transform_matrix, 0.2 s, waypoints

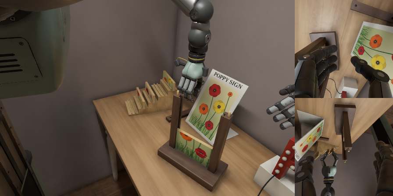R 626 -113 1130, -38 48 -79, -78 -62 0, 126, tips 0 -75 145, 23 74 147, 0 74 147, -23 74 147. L 536 182 1001, 1 0 -100, 92 40 1, 28, tips 0 24 145, 23 -22 147, 0 -22 146, -23 -22 146. Base. Camera 173 -411 1399, 24 82 -53, 96 -28 0
right matrix: 0.488 -0.784 -0.383 0.626 -0.618 -0.620 0.483 -0.113 -0.617 0.001 -0.787 1.130; gripper: 0.126; thumb: 0.000 -0.075 0.145; index: 0.023 0.074 0.147; middle: 0.000 0.074 0.147; ring: -0.023 0.074 0.147
left matrix: -0.395 0.919 0.012 0.536 0.919 0.395 -0.001 0.182 -0.006 0.011 -1.000 1.001; gripper: 0.028; thumb: 0.000 0.024 0.145; index: 0.023 -0.022 0.147; middle: 0.000 -0.022 0.146; ring: -0.023 -0.022 0.146
base: 0.000 0.000 0.000

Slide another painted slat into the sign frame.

right matrix: 0.487 -0.785 -0.383 0.627 -0.619 -0.620 0.483 -0.113 -0.616 0.002 -0.788 1.130
left matrix: -0.330 0.944 0.007 0.528 0.944 0.330 -0.001 0.222 -0.003 0.006 -1.000 1.012; gripper: 0.029; thumb: 0.000 0.025 0.145
